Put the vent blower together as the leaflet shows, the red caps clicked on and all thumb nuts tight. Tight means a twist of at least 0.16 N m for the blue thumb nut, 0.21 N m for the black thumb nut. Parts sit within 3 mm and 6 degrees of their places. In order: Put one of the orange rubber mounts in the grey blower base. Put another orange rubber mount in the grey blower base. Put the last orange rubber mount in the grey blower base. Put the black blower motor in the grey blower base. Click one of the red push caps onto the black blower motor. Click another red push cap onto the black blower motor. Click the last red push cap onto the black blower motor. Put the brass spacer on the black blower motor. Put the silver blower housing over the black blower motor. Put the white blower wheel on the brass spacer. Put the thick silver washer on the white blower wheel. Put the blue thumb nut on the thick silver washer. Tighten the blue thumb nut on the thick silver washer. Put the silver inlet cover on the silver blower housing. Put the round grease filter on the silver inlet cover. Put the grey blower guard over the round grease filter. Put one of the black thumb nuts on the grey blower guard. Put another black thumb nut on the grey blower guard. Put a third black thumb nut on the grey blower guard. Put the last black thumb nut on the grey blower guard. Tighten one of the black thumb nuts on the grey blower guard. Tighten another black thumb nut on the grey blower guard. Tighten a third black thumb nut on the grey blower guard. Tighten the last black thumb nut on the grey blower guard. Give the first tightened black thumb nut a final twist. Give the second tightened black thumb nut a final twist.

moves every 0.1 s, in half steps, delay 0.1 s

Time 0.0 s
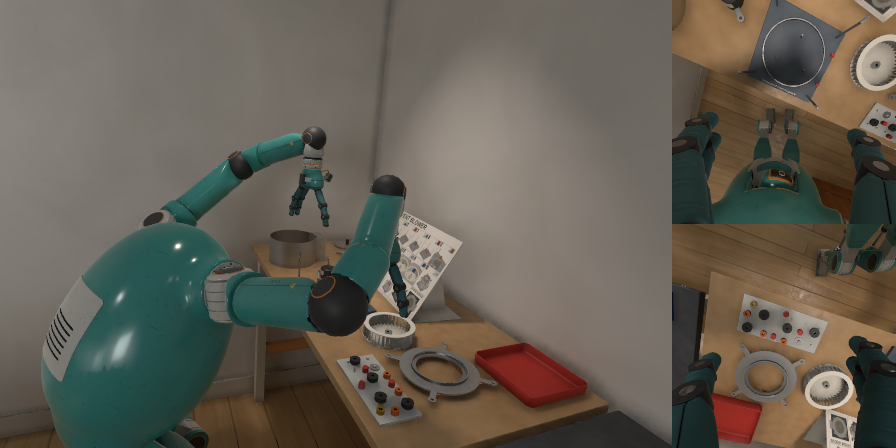C515 R530597459500600500433499574126t500425646i512574647m488574647e506573398 L486578560500600500568500427126t500575645i512426647m488426647e427549593

hold
R500494500 L500494500
R499482498e502488499 L499482498e504494500
R497468499502500499500e498472496 L498466496502500499500e507484501
R497456499e496458497 L498452496e504470495
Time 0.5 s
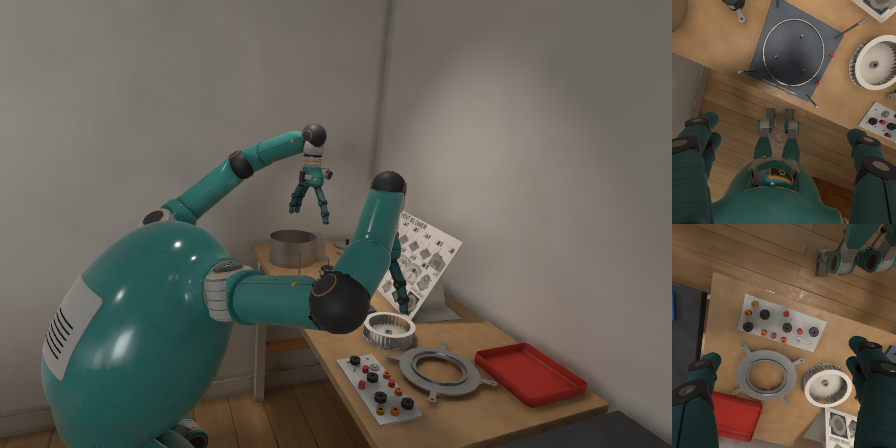C515 R530593459500600501433499574126t500425646i512574647m488574647e506571398 L486574559500600501568500427126t500575645i512426647m488426647e428547593

R499444498e498450501 L497442499502500499500e502464490
R499442498501500497500e496448500 L497442499e499458489
R499448498e496450497 L499448498e495456489
R500452500e497452499 L499452498e494456488
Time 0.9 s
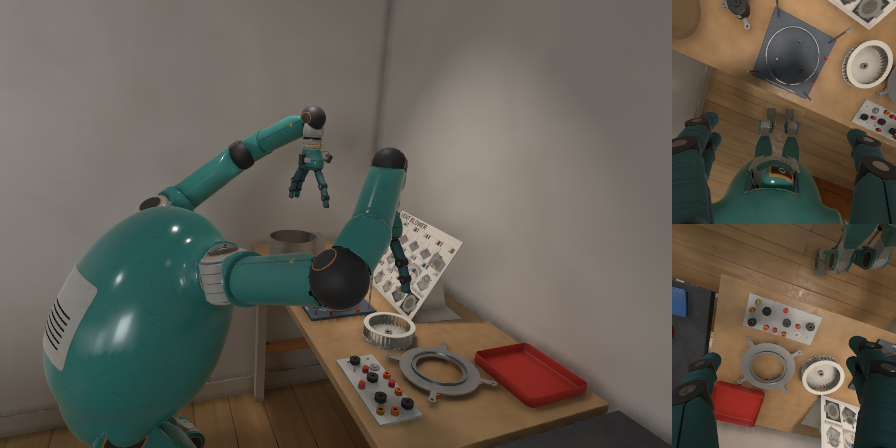C515 R530582459501600502433500574126t500425646i512574647m488574647e505562398 L486562559501600501568501427126t500575645i512426647m488426647e428540591

R500458500e499456498 L499456498501500497500e492458488
R498462501e499460498 L500460500e490460489
R498460501e497460499 L500462500500500500500e490458485
R500464500e497462499 L501466502e491462482
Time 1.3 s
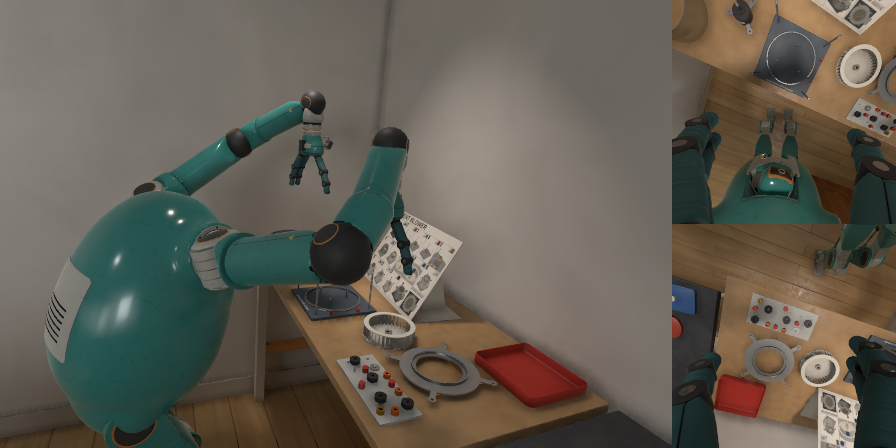C515 R529571459501600502433500574126t500425646i512574647m488574647e505550398 L485551559502600502568500427126t500575645i512426647m488426647e425528587

R503472501e498464501 L504476503498500501500e494470483
R505482504499500503500e495462498 L506488504499500503500e494478485
R505498504497500504500e495470498 L507502505499500503500e497492490
Re502490499 L505508504498500501500
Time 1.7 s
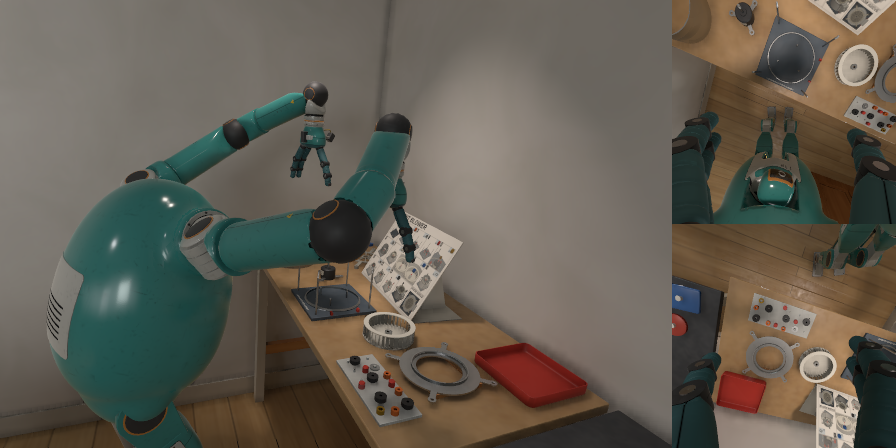C515 R530568459499600500433499574126t500425646i512574647m488574647e504542398 L486548560500600501568501427126t500575645i512426647m488426647e424523584

hold
R500498500
hold
hold
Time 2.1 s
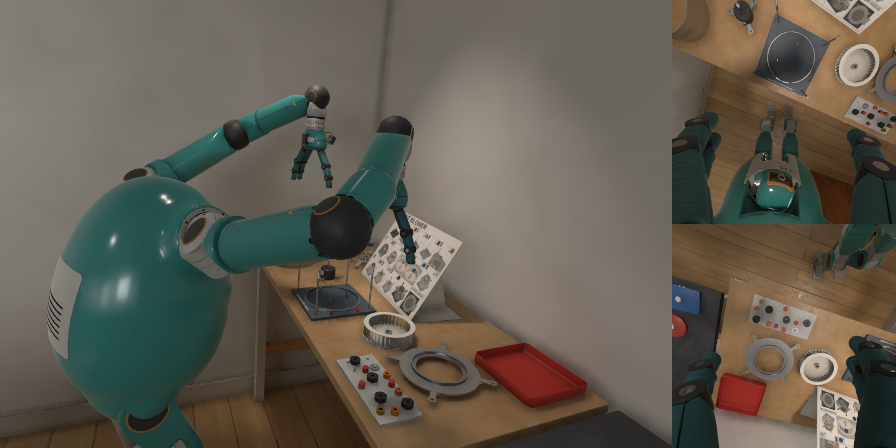C515 R530568460499600500433499574126t500425646i512574647m488574647e504542398 L487549560500600500568500427126t500575645i512426647m488426647e424524584

R498500501
R495502507503496501500
R491504514506490504500
R488506520508486507500
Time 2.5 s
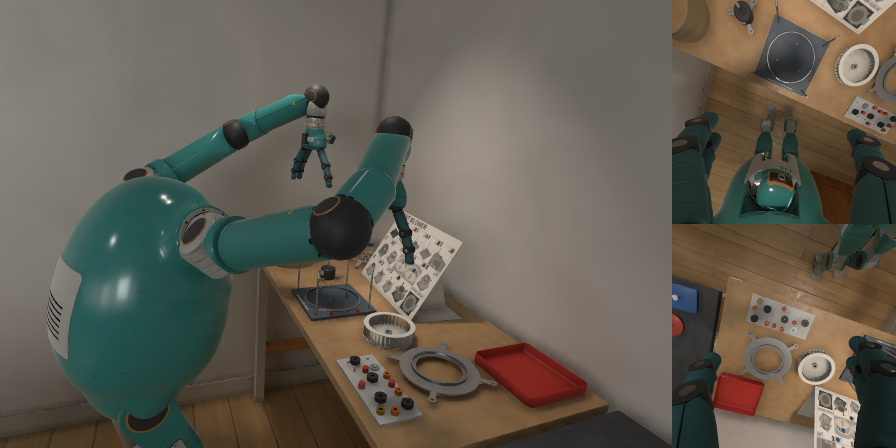C515 R529569461498600502430497572126t500425646i512574647m488574647e504543398 L486549560500600500568500427126t500575645i512426647m488426647e424524584

R482510525512484510500
R474512533515480512500
R469512541518476513500
R465510545522474516500
